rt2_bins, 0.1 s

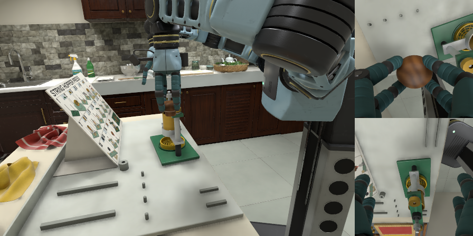R 528 -70 241, -10 24 -97, -92 -38 0, 112, tips 18 -66 131, 19 66 131, -19 66 131, -19 -66 131. L 411 264 235, 0 0 -100, 14 -99 0, 23, tips 20 18 129, 19 -22 130, -19 -17 130, -19 23 130. Base. Camera 295 754 377, 19 -92 -34, -98 -18 -4

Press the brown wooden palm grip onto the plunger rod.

0 128 128 128 128 128 128 0 128 128 128 128 128 128 128 128 128 128 128 128 130 119 135 128 128 128 237 128 128 128 128 128 128 128 128 128 128 128 128 128 128 128
